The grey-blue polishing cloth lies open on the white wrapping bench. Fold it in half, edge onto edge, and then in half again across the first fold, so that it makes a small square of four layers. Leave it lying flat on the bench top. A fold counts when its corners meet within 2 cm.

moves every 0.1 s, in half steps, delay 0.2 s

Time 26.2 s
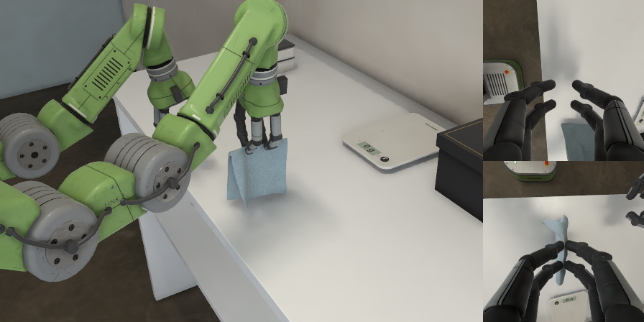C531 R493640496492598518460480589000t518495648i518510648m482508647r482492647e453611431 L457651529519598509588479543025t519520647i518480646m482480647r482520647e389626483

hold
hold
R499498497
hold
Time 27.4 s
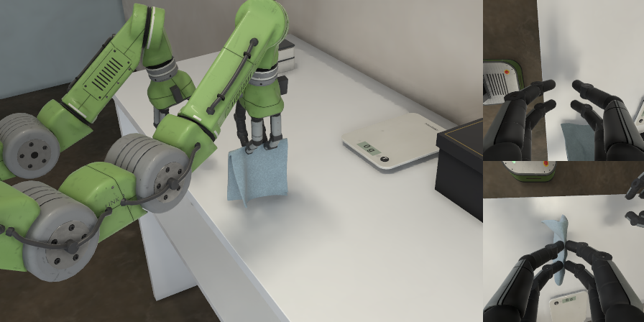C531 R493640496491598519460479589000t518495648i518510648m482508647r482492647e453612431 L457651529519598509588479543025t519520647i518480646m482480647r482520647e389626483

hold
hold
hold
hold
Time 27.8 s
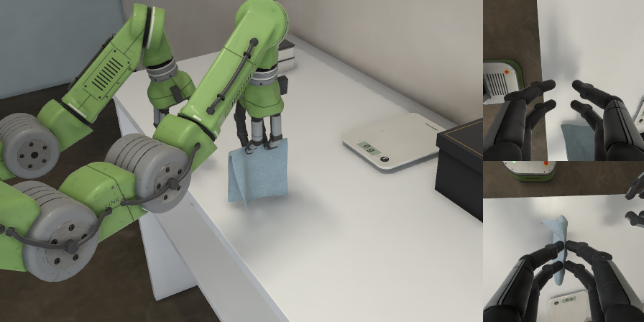C531 R493640496491598519460479589000t518495648i518510648m482508647r482492647e453612431 L457651529519598509588479543025t519520647i518480646m482480647r482520647e389626483

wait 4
R508496493500488496500
R520494492499476493500
R527492491497470492500
R529492490495468491500
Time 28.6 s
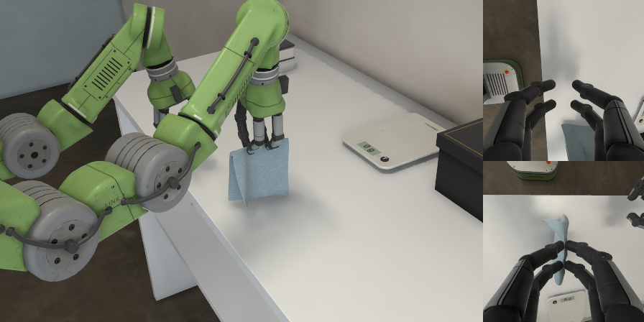C531 R495639496492598518452481586000t518495648i518510648m482508647r482492647e454610431 L456651529519598509588479543025t519520647i518480646m482480647r482520647e389626483

R530492488496468489500
R533492487498466490500
R536494486498464490500
R540494486496464489500
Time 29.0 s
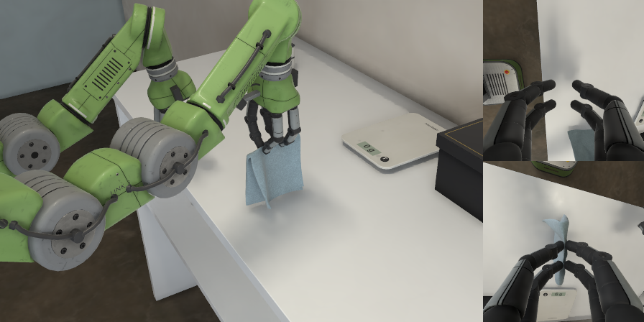C531 R501638494495599514435486575000t518495648i518510648m482508647r482492647e456606432 L457651529519598509588479543025t519520647i518480646m482480647r482520647e389626483

R540494486496466489500
R542494487496464489500
R542496487499464488500
R543496485499464488500
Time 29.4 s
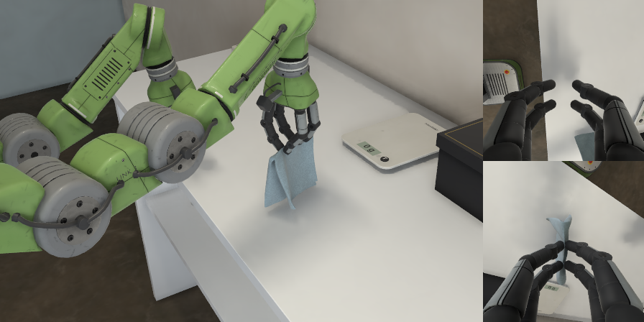C531 R510637492498600510415493553000t518495648i518510648m482508647r482492647e461599432 L457651529519598509588479543025t519520647i518480646m482480647r482520647e389626483

R541498484497464488500
R543498485496464489500
R542498487496464489500e515458496 Le504502502
R543498485497464488500e514462494 Le504504502
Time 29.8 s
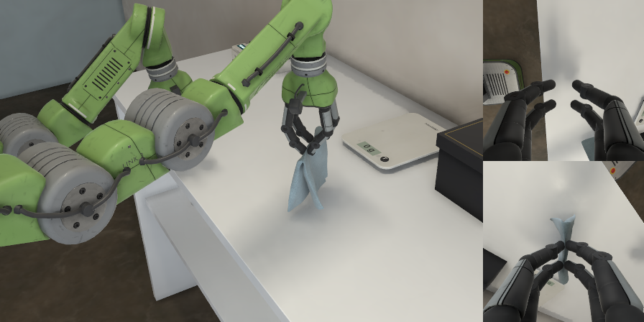C531 R519637490503600508405500532000t518496648i518510648m482508647r482492647e463595432 L457651529519598509588479543025t519520647i518480646m482480647r482520647e389626483

R538500485497464488500
R537504484498464490500
R536502486498466490500
R535502488498466490500
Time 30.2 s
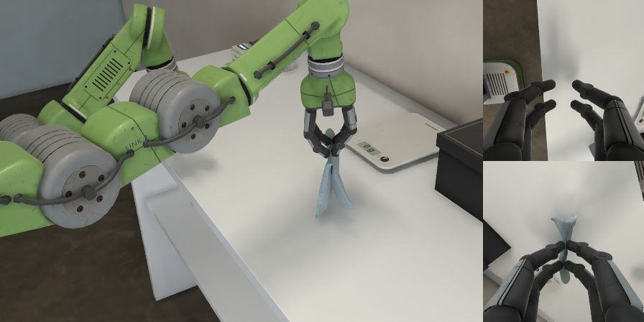C531 R528638488508599507401508506000t518496648i518510648m482508647r482492647e466588431 L457651529519598509588479543025t519520647i518480646m482480647r482520647e389626483

R532502489496466489500
R528502489497468488500
R523502489498470490500
R519504489498470490500
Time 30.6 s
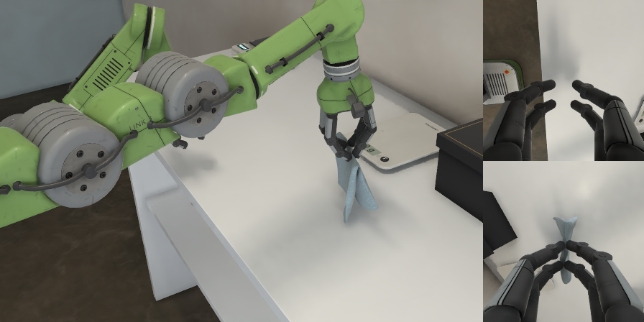C531 R536639486514599507403515479000t518496648i518511648m482508647r482492647e469581430 L457651529519598509588479543025t519520647i518480646m482480647r482520647e389626483

R518498491498472490500e508508497
R512504490497474492500e503524495
R505498494e502516496
R498500495501494498500e501510498
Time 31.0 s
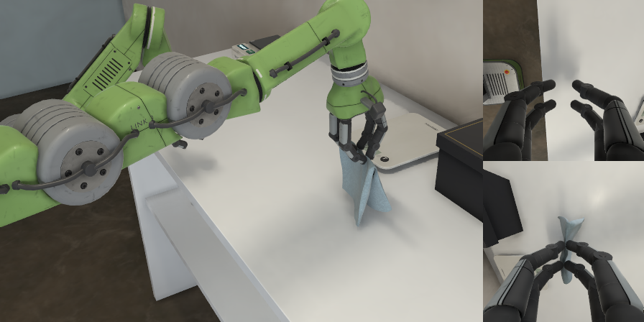C531 R541639485518598509411520459000t518496647i518511648m482508647r482492647e470583429 L457651529519598509588479543025t519520647i518480646m482480647r482520647e390627483

Re500502500
hold
hold
hold
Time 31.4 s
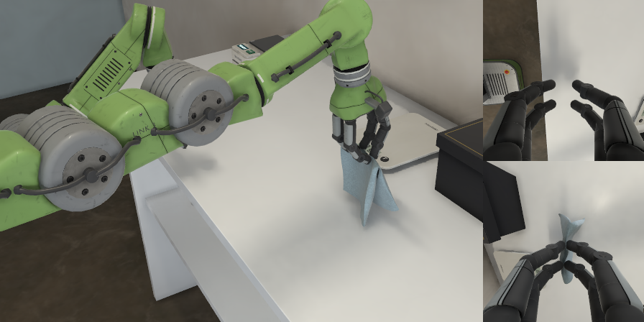C531 R541640485518598509412521457000t518496647i518511648m482508647r482492647e470584429 L457651529519598509588479543025t519520647i518480646m482480647r482520647e390626483

hold
hold
hold
hold
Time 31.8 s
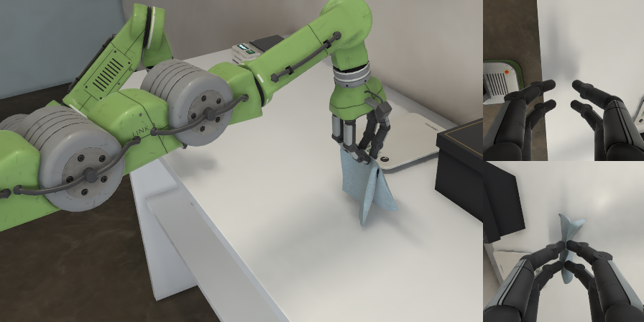C531 R541640485518598509412521457000t518497647i518511648m482508647r482492647e470584429 L457651529519598509588479543025t519520647i518480646m482480647r482520647e390626483

hold
hold
R495498496
hold
hold
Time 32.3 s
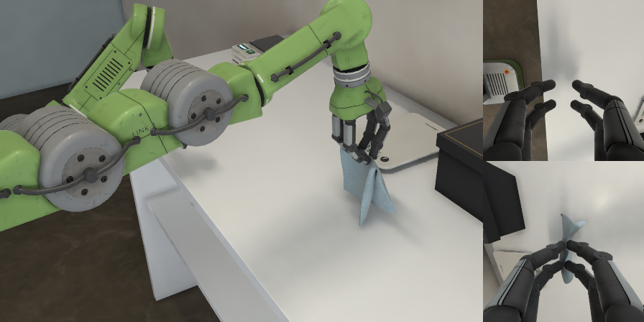C531 R541640485518598509412521457000t518497647i518511648m482508647r482492647e470584429 L457651529519598509588479543025t519520647i518480646m482480647r482520647e390626483

hold
hold
hold
hold
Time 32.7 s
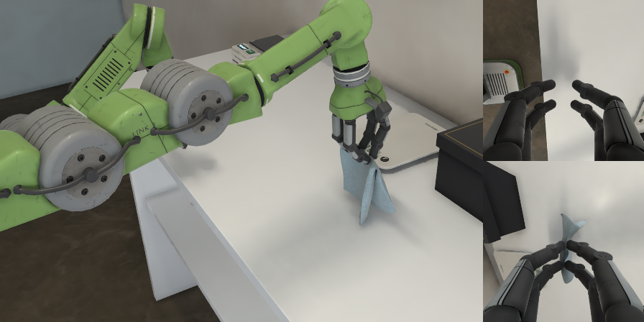C531 R541640485518598509412521457000t518497647i518511648m482508647r482492647e470584429 L457651529519598509588479543025t519520647i518480646m482480647r482520647e390626483

hold
hold
hold
hold
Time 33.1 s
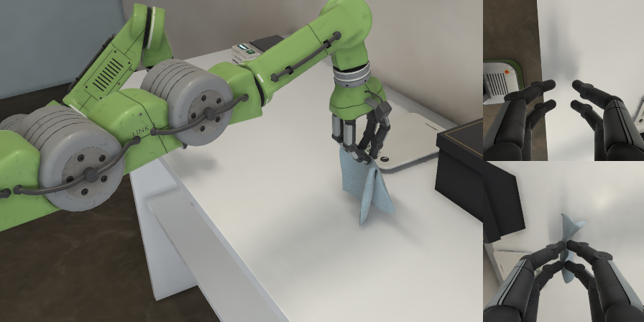C531 R541640485518598509412521457000t518497647i518511648m482508647r482492647e470584429 L457651529519598509588479543025t519520647i518480646m482480647r482520647e390626483

hold
hold
hold
hold
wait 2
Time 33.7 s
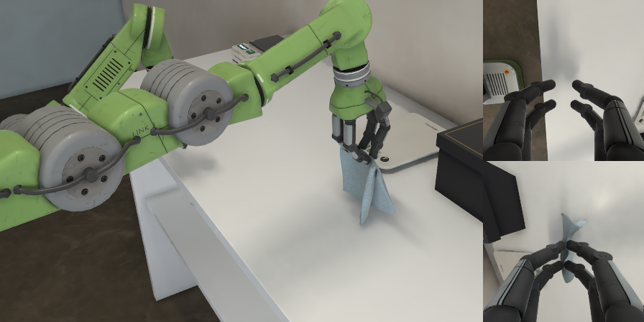C531 R541640485518598509412521457000t518497647i518511648m482508647r482492647e470584429 L457651529519598509588479543025t519520647i518480646m482480647r482520647e390626483

hold
hold
hold
hold
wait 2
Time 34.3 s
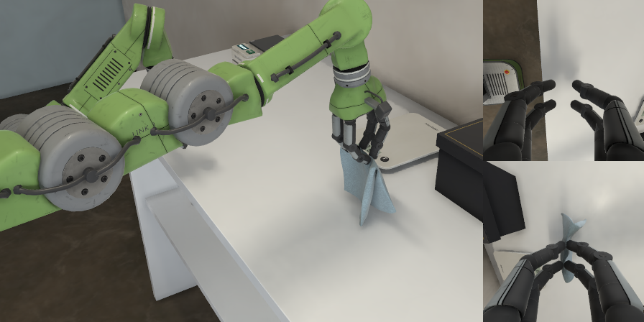C531 R541640485518598509412521457000t518497647i518511648m482508647r482492647e470584429 L457651529519598509588479543025t519520647i518480646m482480647r482520647e390626483

hold
hold
hold
hold
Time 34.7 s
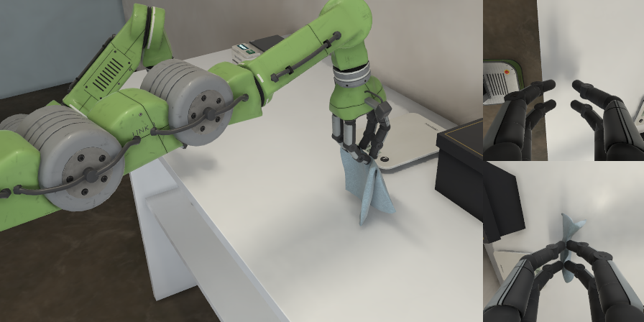C531 R541640485518598509412521457000t518497647i518511648m482508647r482492647e470584429 L457651529519598509588479543025t519520647i518480646m482480647r482520647e390626483

hold
hold
hold
hold
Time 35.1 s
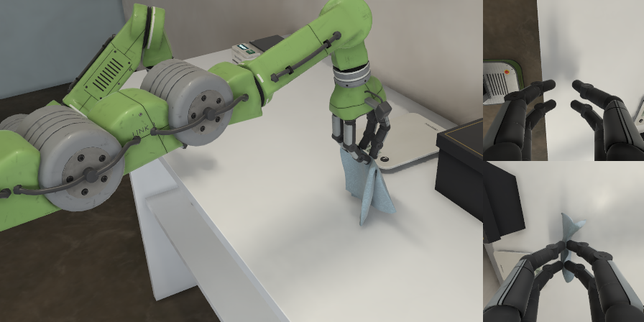C531 R541640485518598509412521457000t518497647i518511648m482508647r482492647e470584429 L457651529519598509588479543025t519520647i518480646m482480647r482520647e390626483

hold
hold
hold
hold
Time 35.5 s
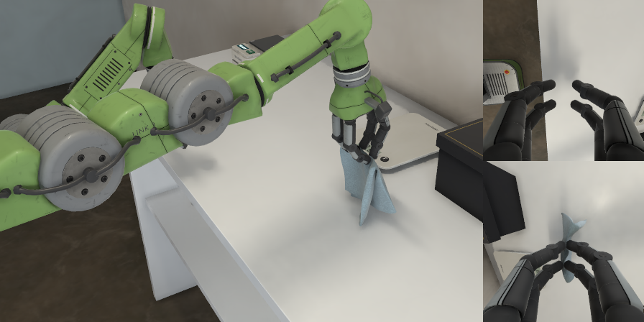C531 R541640485518598509412521457000t518497647i518511648m482508647r482492647e470584429 L457651529519598509588479543025t519520647i518480646m482480647r482520647e390626483

hold
hold
hold
hold
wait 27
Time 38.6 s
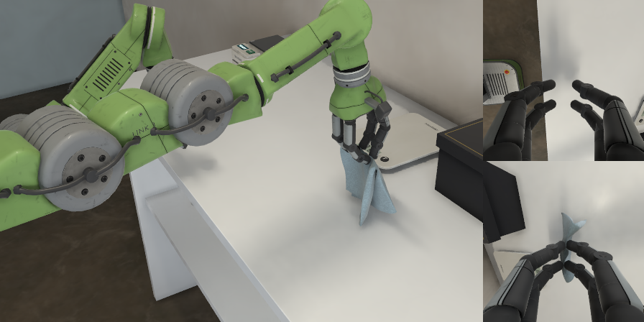C531 R541640485518598509412521457000t518497647i518511648m482508647r482492647e470584429 L457651529519598509588479543025t519520647i518480646m482480647r482520647e390626483

R483504489497500505500e500514500 Le504498502
R469510482495500511500e498526499
R459514475493500514500e496536498
R455510474493500514500
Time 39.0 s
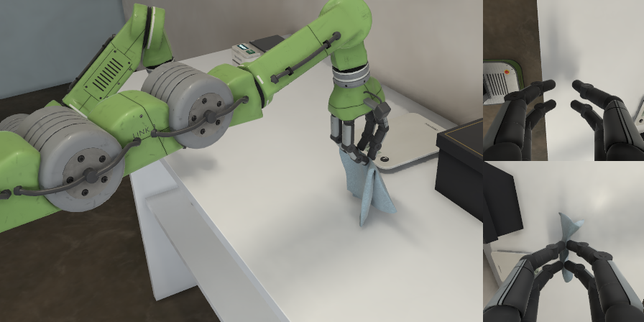C531 R540640484516598508412518457000t518497647i518511648m482508647r482492647e470585429 L457651529519598509588479543025t519520647i518480646m482480647r482520647e390626483

R448512470493500514500
R445506471494500513500
R443508470
R442508469
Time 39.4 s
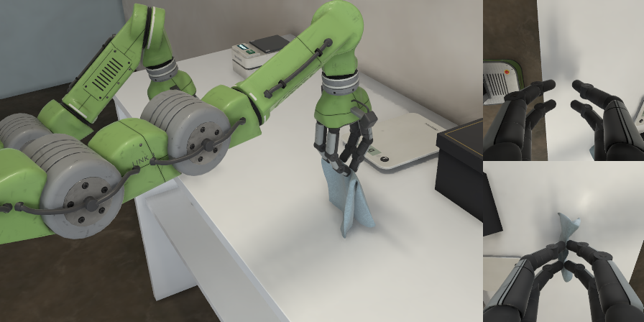C531 R529643479506600504410507456000t518497647i518511648m482508647r482492647e468597427 L457651529519598509588479543025t519520647i518480646m482480647r482520647e389626483

R442512469501500494500
R445512471503500488500
R463510480504500493500
R485504490501500498500
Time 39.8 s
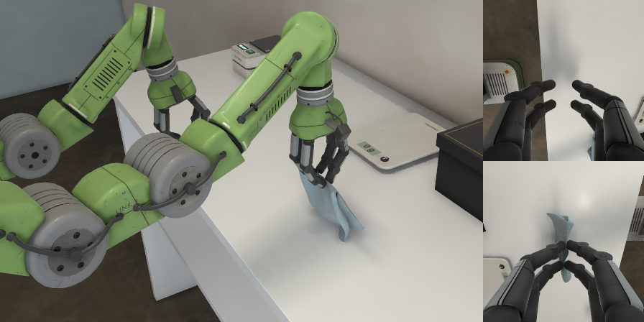C531 R518645473510599505411511456000t518497647i518511648m482508647r482492647e458612422 L457651529519598509588479543025t519520647i518480646m482480647r482520647e389626483

hold
hold
hold
hold
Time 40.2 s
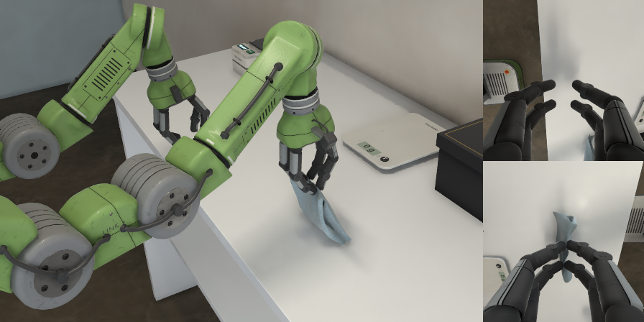C531 R516646472511599505411512457000t518497647i518511648m482508647r482492647e457614421 L457651529519598509588479543025t519520647i518480646m482480647r482520647e390626483

hold
hold
R497498496
hold
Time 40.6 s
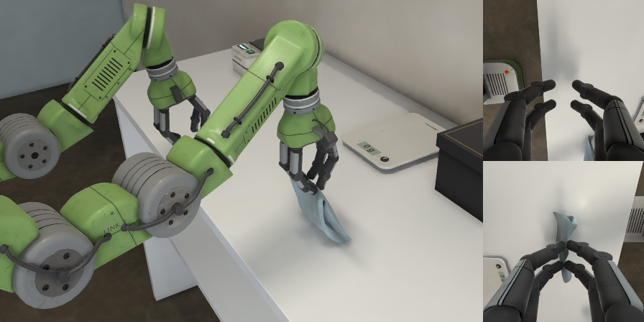C531 R516646472511599505411512456000t518497647i518511648m482508647r482492647e457614421 L456651529519598509588479543025t519520647i518480646m482480647r482520647e389626483

hold
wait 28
R495500496501500498500
R481506489504500491500
R462516482508500484500
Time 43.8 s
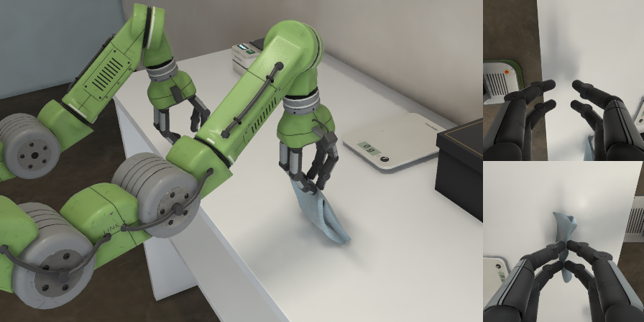C531 R516646472511599505411512457000t518497647i518511648m482508647r482492647e457614421 L457651529519598509588479543025t519520647i518480646m482480647r482520647e389626483

R447526472511500478500
R440534468512500475500
R438544467513500473500
R442552469512500475500
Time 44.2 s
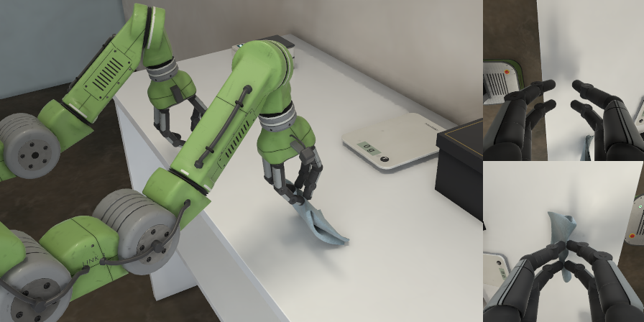C531 R507651468526596513414529458000t518497647i518511648m482508647r482492647e444631413 L456651529519598509588479543025t519520647i518480646m482480647r482520647e389626483

R447556472512500475500
R454556475510500476500
R462552482510500480500
R469544485507500486500
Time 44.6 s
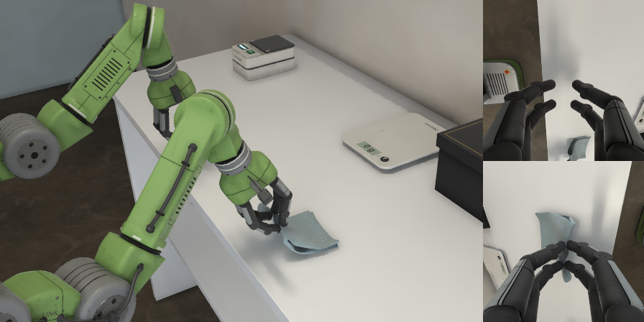C531 R497662463543588521421548461000t518497647i518511648m482508647r482492647e428649401 L457651529519598509588479543025t519520647i518480646m482480647r482520647e390626483

R483526489504500491500
R491510496
R498500499500500500500
hold
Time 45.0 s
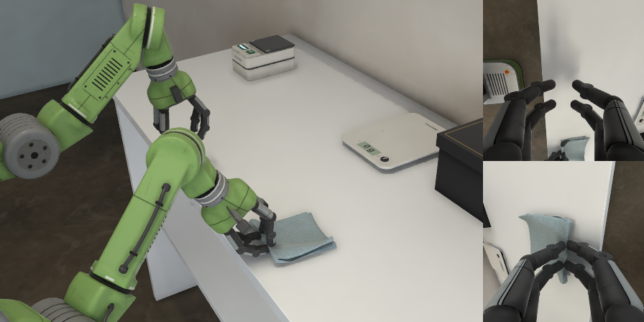C531 R493667461549584524425555463000t518497647i518511648m482508647r482492647e421655394 L456651529519598509588479543025t519520647i518480646m482480647r482520647e390626483

hold
hold
hold
hold
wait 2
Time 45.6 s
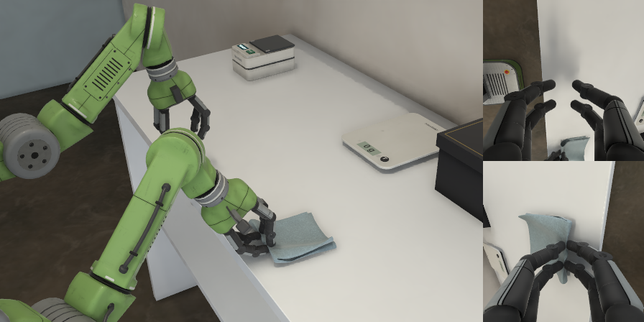C531 R493668461549584524424554463000t518497647i518511648m482508647r482492647e421655394 L457651529519598509588479543025t519520647i518480646m482480647r482520647e390626483

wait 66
Rt500508496i500484493m500488494r500513494
Rt500497498i500495496m500498497r500502497
Rt500486499i500505498m500509499r500492499
Rt500484500i500509499m500512500r500488500
Rt500485500i500511500m500514501r500487501
Rt500493500i500507500m500508501r500493501
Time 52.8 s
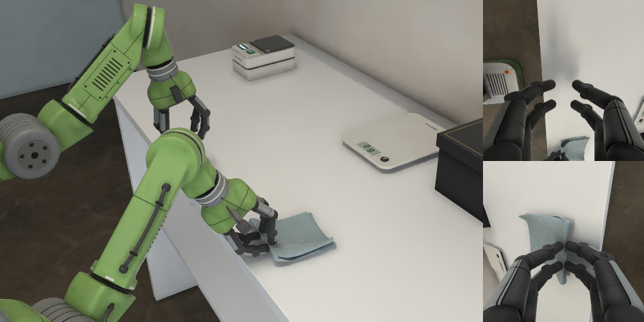C531 R493668461549584524424554463006t518489646i518511646m482510645r482489646e421655394 L457651529519598509588479543025t519520647i518480646m482480647r482520647e390626483

Rt500498500m500503500
Rt500499500i500502500m500501500r500499500
R498488495496500507500t500494500i500507500m500506500r500493500
R495472491492500516500t500488500i500512500m500512500r500488500
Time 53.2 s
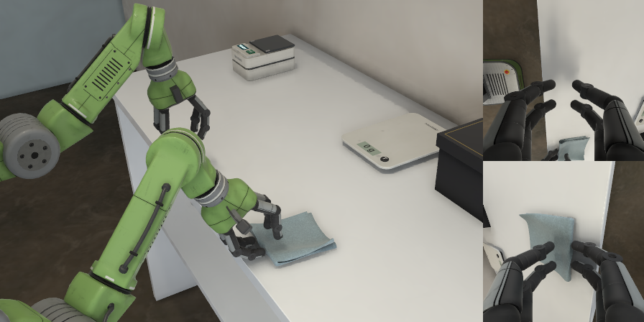C531 R493668461549584524425554463025t518479646i518520646m482520646r482480647e421655394 L457651529519598509588479543025t519520647i518480646m482480647r482520647e390626483

R505458489488500525500t500484500i500516500m500517500r500483500
R520456485485500531500i500513500m500513500
R538462485484500532500
R550474489485500531500
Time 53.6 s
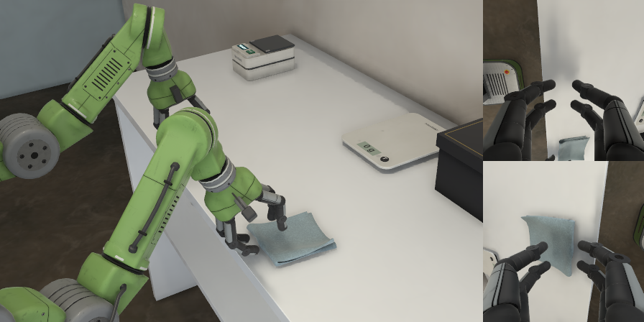C531 R493662459538591518418542460050t518466646i518532646m482533647r482467647e426650399 L456651529519598509588479543025t519520647i518480646m482480647r482520647e390626483

R556486494485500531500
R555496498485500531500
R547502503487500527500
R535508506488500525500
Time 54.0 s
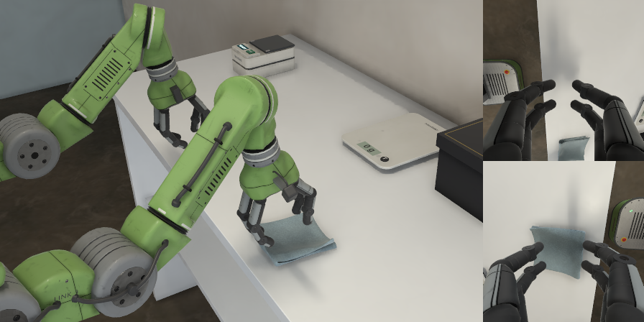C531 R505658458513599506411514456060t518462646i518538646m482538646r482462647e445631408 L457651529519598509588479543025t519520647i518480646m482480647r482520647e390626483

R520506505491500518500
R506502501
hold
hold
